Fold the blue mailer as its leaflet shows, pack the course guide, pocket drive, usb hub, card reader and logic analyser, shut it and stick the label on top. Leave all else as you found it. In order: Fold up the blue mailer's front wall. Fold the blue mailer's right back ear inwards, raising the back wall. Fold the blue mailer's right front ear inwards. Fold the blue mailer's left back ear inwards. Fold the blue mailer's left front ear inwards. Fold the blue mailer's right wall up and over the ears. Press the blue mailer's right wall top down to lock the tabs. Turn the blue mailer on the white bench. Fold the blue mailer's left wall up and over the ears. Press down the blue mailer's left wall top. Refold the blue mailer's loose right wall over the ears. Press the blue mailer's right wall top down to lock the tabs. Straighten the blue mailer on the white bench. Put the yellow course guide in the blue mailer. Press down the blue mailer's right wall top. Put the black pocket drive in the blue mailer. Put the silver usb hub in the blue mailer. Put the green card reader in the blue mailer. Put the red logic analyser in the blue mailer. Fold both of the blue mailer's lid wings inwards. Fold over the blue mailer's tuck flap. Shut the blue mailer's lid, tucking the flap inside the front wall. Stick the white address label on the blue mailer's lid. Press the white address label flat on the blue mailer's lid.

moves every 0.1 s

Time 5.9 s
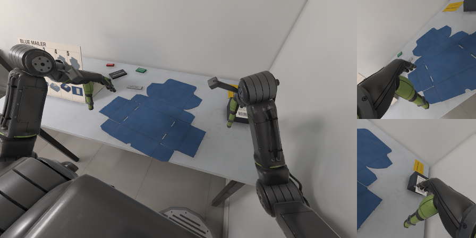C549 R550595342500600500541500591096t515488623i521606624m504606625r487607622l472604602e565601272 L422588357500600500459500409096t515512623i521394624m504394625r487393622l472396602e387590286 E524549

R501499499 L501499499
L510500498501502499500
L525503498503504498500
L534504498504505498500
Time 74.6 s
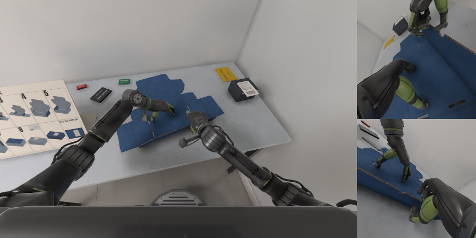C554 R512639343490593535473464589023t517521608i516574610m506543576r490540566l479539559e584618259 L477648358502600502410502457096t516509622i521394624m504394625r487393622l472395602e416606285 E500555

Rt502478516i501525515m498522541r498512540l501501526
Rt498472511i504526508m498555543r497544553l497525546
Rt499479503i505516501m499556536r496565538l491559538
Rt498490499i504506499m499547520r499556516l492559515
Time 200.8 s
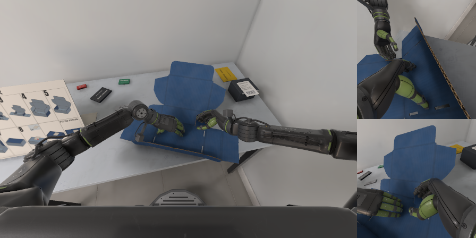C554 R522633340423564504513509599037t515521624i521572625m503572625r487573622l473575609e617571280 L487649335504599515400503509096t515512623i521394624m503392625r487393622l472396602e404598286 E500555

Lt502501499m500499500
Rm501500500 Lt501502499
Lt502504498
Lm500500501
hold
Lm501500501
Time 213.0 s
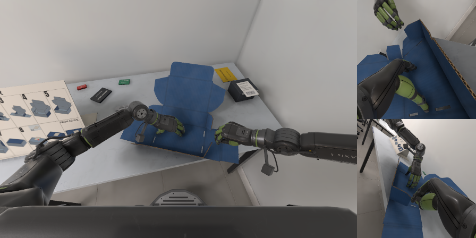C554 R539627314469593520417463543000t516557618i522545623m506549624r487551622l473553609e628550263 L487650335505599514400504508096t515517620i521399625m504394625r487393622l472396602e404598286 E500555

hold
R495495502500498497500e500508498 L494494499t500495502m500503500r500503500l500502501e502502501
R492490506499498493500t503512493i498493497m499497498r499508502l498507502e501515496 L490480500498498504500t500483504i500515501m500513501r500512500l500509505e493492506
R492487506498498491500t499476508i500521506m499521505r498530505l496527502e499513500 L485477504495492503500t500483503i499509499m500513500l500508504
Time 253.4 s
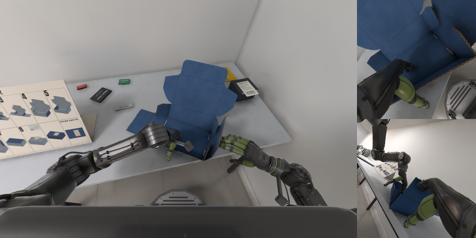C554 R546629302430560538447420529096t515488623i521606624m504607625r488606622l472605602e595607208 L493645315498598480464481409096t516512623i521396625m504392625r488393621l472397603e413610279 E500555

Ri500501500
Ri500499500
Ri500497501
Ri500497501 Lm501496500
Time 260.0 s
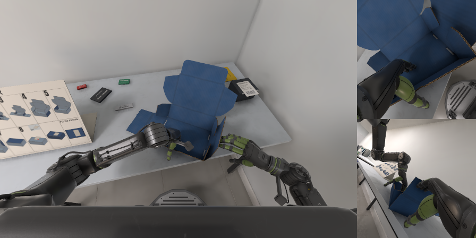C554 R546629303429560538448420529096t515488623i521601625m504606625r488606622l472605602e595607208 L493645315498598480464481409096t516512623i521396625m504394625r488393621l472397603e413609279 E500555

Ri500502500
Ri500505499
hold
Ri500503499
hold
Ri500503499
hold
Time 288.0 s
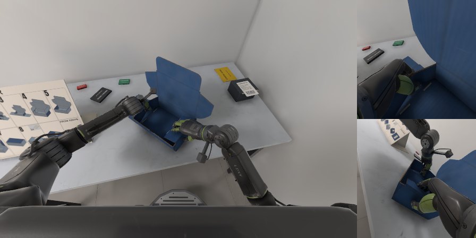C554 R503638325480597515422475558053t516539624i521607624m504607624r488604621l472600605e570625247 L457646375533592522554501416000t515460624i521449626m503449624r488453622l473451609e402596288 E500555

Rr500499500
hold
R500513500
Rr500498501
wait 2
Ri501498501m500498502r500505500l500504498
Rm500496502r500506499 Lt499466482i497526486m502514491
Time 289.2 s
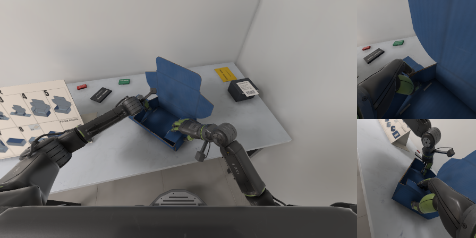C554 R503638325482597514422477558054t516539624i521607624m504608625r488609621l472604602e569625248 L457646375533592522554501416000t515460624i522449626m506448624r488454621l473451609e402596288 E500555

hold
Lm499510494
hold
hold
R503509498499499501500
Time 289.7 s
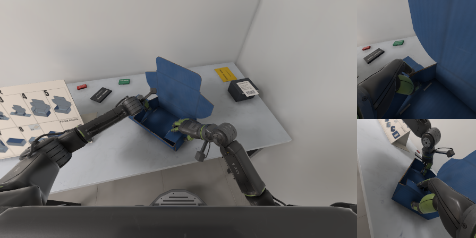C554 R503638325482597515422477558054t516538624i521606624m504607626r488608621l472604602e569625248 L457646375533592521554501416000t515460624i522449626m507448624r488454621l473451609e402596288 E500555

R505505497503499507500
R506502496506499510500
R505498496507500510500i499501500m500499498r500499500l501499501
R504497497505500506500i498503499m500504496
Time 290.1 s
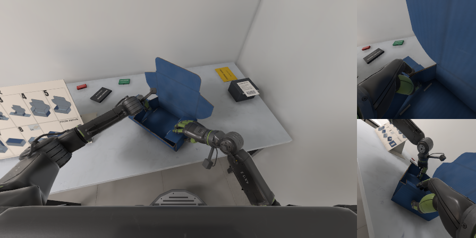C554 R505638323468592524426460555050t516541623i521605625m504606626r488607621l472604602e574625238 L457646375533592521554500416000t515461624i522449626m507448624r488455621l473451609e402596287 E500555

Ri497505498m500507495l500500501
Ri498504498m500504496 Lt500466482
Ri499500500m500499500
Ri501497501m500496502
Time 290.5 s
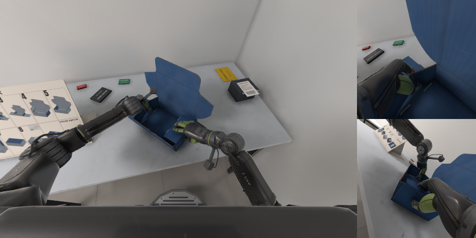C554 R505638323467591524426459554052t516542623i520608623m504610622r488607621l472603603e574624237 L457646375533592521554500416000t515461624i522449626m507448624r488455621l473451609e402596287 E500555

hold
hold
hold
hold
R501501500499500499500 L501502497
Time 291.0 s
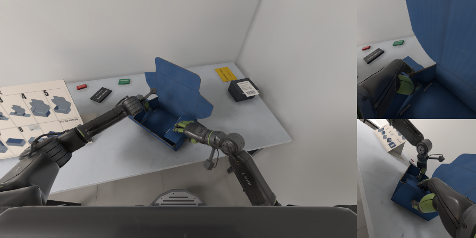C554 R505638323467591524426459554051t516542623i520607623m504608624r488607621l472603603e574624237 L457646375533592521554500416000t515461624i522449626m507448624r488455621l473451609e402596287 E500555

R500501500 L501500497t501466482
L501498498
R500500499 L502497498
L501498498
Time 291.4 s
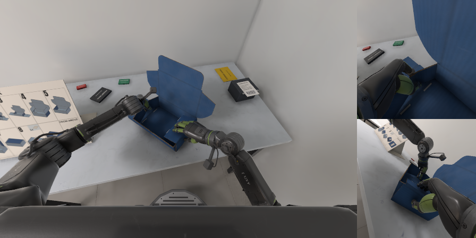C554 R505638323468592523426460554050t516542623i521607623m504608624r488607621l472603603e574624237 L457645374533592521554500416000t515460624i522449626m507449624r488453621l473451609e402595287 E500555

hold
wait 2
Lt500482493i498513495m499506497
Lt499500500i500501500m500501500
Lt500502500i500498500m500498500r500498500l500498500
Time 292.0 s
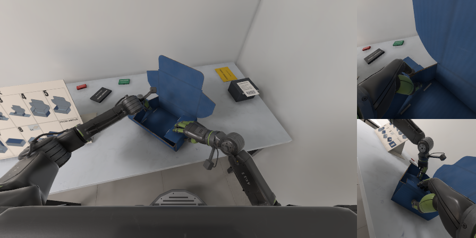C554 R505638323468592524426460554050t516542623i521607623m504608624r488607621l472603603e574624237 L457645374533592520553500416000t516463624i521448626m507448624r488453622l473451609e402595287 E500555

Lt500504500i500496500m501496500r500495500l500495500
Lt499509500i500486500m501488501r499481502l499486501
Lt499522499i500472498m500477501r499475501l499475500
Lt499518500i500476498m499482501r500481500l500479500
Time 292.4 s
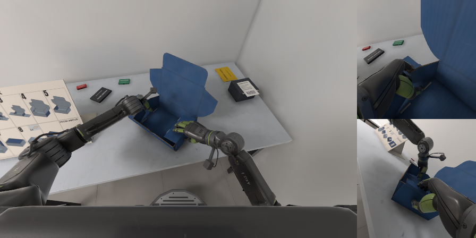C554 R505638323468592523426460555050t516543623i521607623m504608624r488607621l472603603e574624237 L457646374532592520553500415033t515478624i521429626m507430625r487432623l472430610e402595287 E500555

Lt500510500i500487499m497489500r500489499
Li500498500r501493499l501494500
Lt500499500r500496499l500497500
Li500501500m499499500r500498500
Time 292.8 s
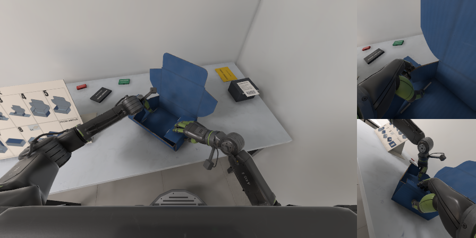C554 R505638323468592524426460555050t516543623i521607623m504608624r488607621l472603603e574624237 L457646374532592520553500415044t515483624i521423625m504424625r487423622l472421610e402595287 E500555

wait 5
L501499499
hold
hold
hold
L497485496
L493471493
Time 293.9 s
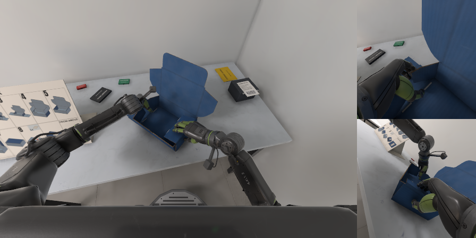C554 R505638323468592523426460555050t516543623i521607623m504608624r488607621l472603603e574624237 L456642373532592520553500415044t515483624i521423625m504424625r487423622l472421610e401595287 E500555

L491464493500503502500
L491465493499507503500e483479502
L491465494498511504500
L491466494497514504500
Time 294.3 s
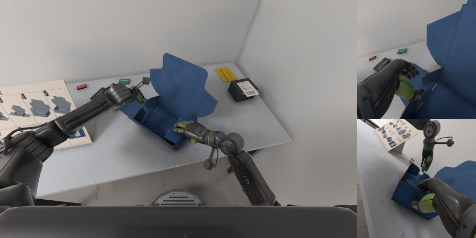C554 R505638323468592523426460555050t516543623i521607623m504608624r488607621l472603603e574624237 L452627370530594515543501410044t515483624i521423625m504423625r487423622l472421610e394587287 E500555

L495476494498516504500
L498486495499517504500
L500492495500518503500
L500493496500518503500
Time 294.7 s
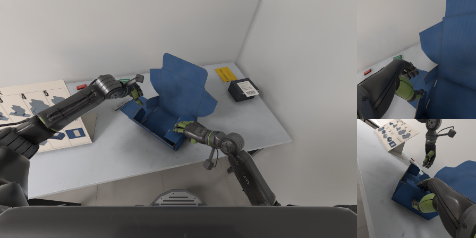C554 R505638323468592523426460555050t516543623i521607623m504608624r488607621l472603603e574624237 L451622368528596506519501402044t515483624i521423625m504423625r487423622l472421610e389581286 E500555

L501494496500518503500
L501494497501517503500
L501494497501517503500
L501495496500517504500
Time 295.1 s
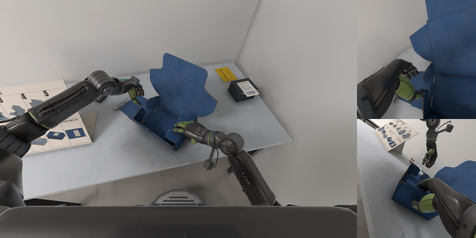C554 R505638323468592524426460555050t516543623i521607623m504608624r488607621l472603603e574624237 L451620367524597500493502400044t515483624i521423625m504423625r487423622l472421610e386577285 E500555

L501494496500518504500
L502494496500518503500
L501495496500517503500
L501495496500516503500e499491503
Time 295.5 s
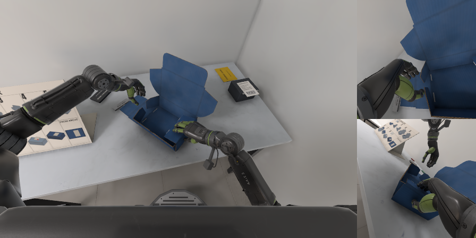C554 R505638323468592524426460555050t516543623i521607623m504608624r488607621l472603603e574624237 L452618365518598495467501405044t515483624i521423625m504423625r487423622l472421610e386575286 E500555

L501496497500510502500
hold
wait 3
Lt500506501i500492500m500497500r500499500
Lt499524500i500474496m500482499r500490500l500496499
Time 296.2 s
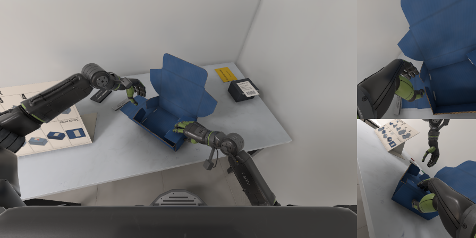C554 R505639323468592523426460555050t516543623i521607623m504608624r488607621l472603603e574624237 L452618365516598494462500408047t515484625i521421625m504423625r487423622l472421610e386573287 E500555

Lt499540493i500461490m500466494r500472496l499484496
Lt501540485i500459483m500459488r500460490l498471489
Lt500530483i500473486m500467486r500463486l497463479
Lt499515489r501477489l499475482
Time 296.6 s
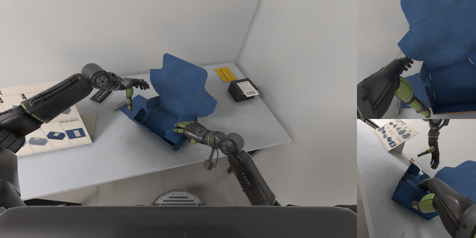C554 R505639323468592523426460555050t516543623i521607623m504608624r488607621l472603603e574624237 L452618365516598493462500408096t515530613i521374610m504379614r487382613l470390598e386573287 E500555

Lt500506494i500496497m500491494r500488492l500488489
Lt501502497m500496497r500494495l499494493
L501501498501501500500
L504509492504502501500
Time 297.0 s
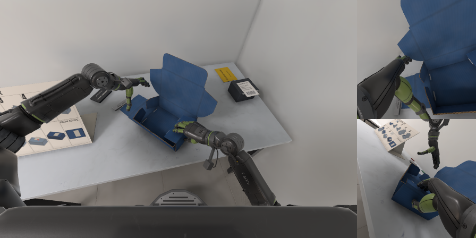C554 R505639323468592523426460555050t516543623i521607623m504608624r488607621l472603603e574624237 L452618365517598494461501408096t515536607i521370607m504370608r487370604l469376584e385573286 E500555

L507519486507502502500l500499499
L509523484508502503500
L508522485509503502500
L505521491508503501500
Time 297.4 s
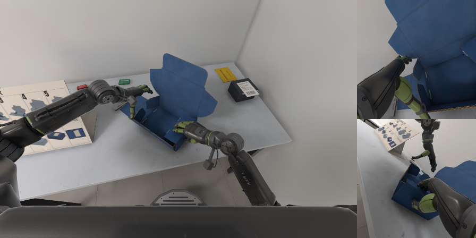C554 R505639323468592523426460555050t516543623i521607623m504608624r488607621l472603603e574624237 L455627359513599505458510410096t515536606i521370607m504370608r487369604l469375583e384578281 E500555

L503520497505502501500
L503514501501501501500
L503509501498501502500
L502506501497500502500
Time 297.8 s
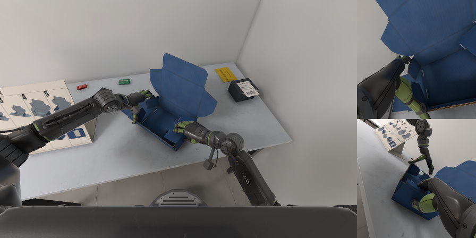C554 R505639323468592523426460555050t516543623i521607623m504608624r488607621l472603603e574624237 L455634359512599507456512411096t515536606i521370607m504370608r487369604l469375583e385581281 E500555

L503505500
L502503500499500500500
hold
hold
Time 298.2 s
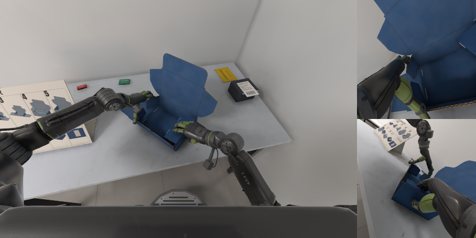C554 R505639323468592524426460555050t516543623i521607623m504608624r488607621l472603603e574624238 L456635360511599504456509411096t515537606i521370607m504370608r487369604l469375583e386581283 E500555

L501502499
hold
L501503498502500498500
L502504497503500497500
L502506497504500496500
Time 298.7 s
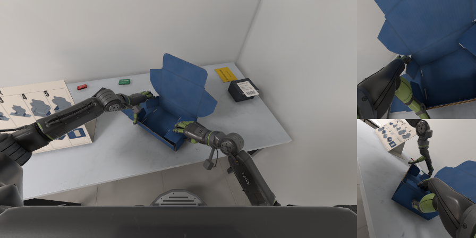C554 R505639323468592524426460555050t516543623i521607623m504608624r488607621l472603603e574624238 L456636360512599506456510411096t515537606i521370607m504369608r487369604l469375583e386582282 E500555

L502506498503500496500
L501506497502500497500t501499501
L501507498
Lt502499501
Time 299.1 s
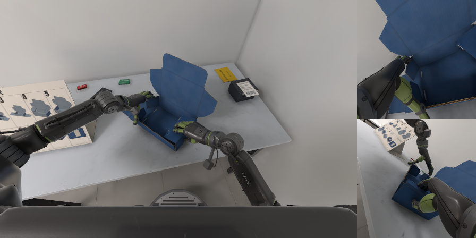C554 R505639324468592524426460555049t516543623i520607623m504608624r488607621l472603603e574624238 L457635360515599507455513411096t514537606i521370607m504369608r487369604l469375583e385582281 E500555

hold
Li500506505m500506505r500506506l502505506
L502506498t501500500i500512510m500512510r500512510l503510511
Li500509508m500509508r500509507l502507507
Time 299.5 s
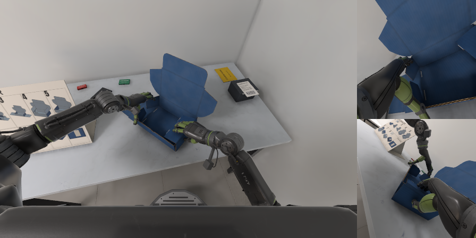C554 R505639323468592524426460555049t516543623i520607623m504608624r488607621l472603603e574624238 L457635359515599507455513411096t514537606i521378614m504378615r487377611l471382591e385582281 E500555

L502505498t501495504i500499498m500497497r500501501l500501501
L501505498
hold
hold
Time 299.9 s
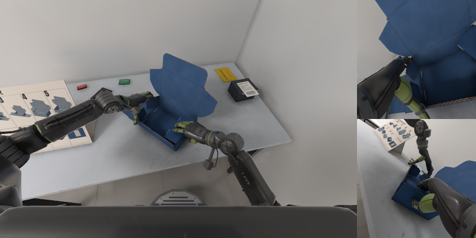C554 R505639323468592524426460555049t516543623i520607623m504608624r488607621l472603603e574624238 L457635359516599507455514412096t514536607i521375610m504372610r487376611l471382591e385582281 E500555

hold
L500505497
L499506495
L498506494
L498506494
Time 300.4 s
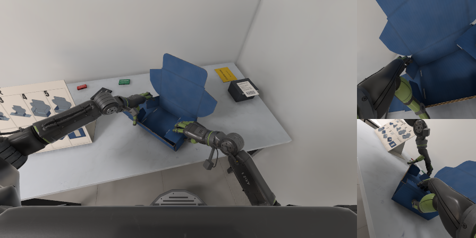C554 R505639323468592524426460555049t516543623i520607623m504608624r488607621l472603603e574624238 L456635358516599507455514412096t514535607i521375610m504372610r487376611l471382591e384582280 E500555

L498506495
L499506495
hold
Lt501496503i500501501m500502501r500502501
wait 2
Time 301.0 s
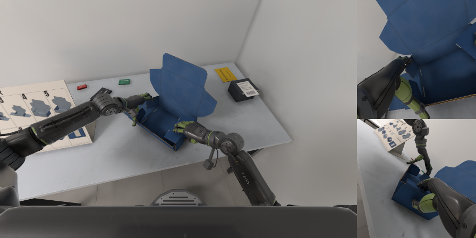C554 R505639323468592524426460554049t516543623i521607623m504608624r488607621l472603603e574624238 L455635357516598507455514412096t513533609i521376611m504374611r487377611l471382591e383581279 E500555

Lt495496504
Lt488489508
Lt489490507
hold
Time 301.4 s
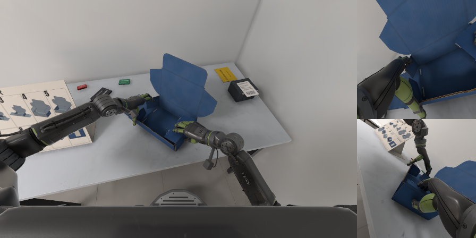C554 R505639323468592524426460555049t516543622i521607623m504608624r488607621l472603603e574624238 L455636357516598508456514411096t503524616i521376611m504374611r487376610l471382591e383582278 E500555

Ri501495502m500498502 Lt496497501
Ri501493503m500496503 Lt496498500r500503502
Ri501492503m500495504 Lt495497500
Ri501491503m500495503 Lt495498499r499503502
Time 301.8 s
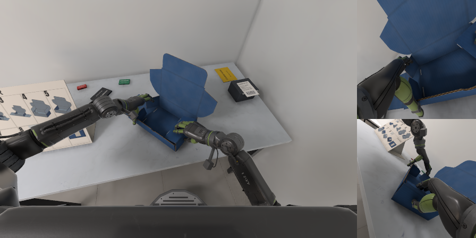C554 R505639323468592524426460555045t516543623i521602625m504605627r488607621l472603603e574624238 L455636357516598510456516412096t498521617i521376611m504374611r487375610l471382591e383582278 E500555

Ri500496501m500497501 Lt491491500r501502501
Ri500501500m501500498 Lt492490501
Lt496493501
Lt503498502r500503502
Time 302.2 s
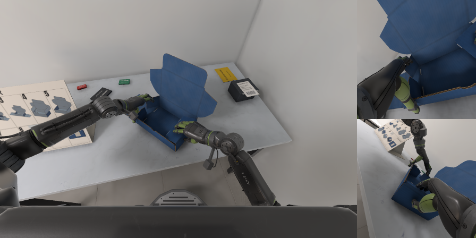C554 R505639323468592523426460555046t516543622i522604625m505605626r488607621l472603603e574624237 L455637357517598510456516412096t490513617i521376611m504374611r487375610l471382591e383582277 E500555

Ri499505498m499503498 Lt506499502r499502502
Ri498505498m498504498 Lt506498502r498502501
Rm498504498 Lt505497502r498501501
Ri499497501m498502500
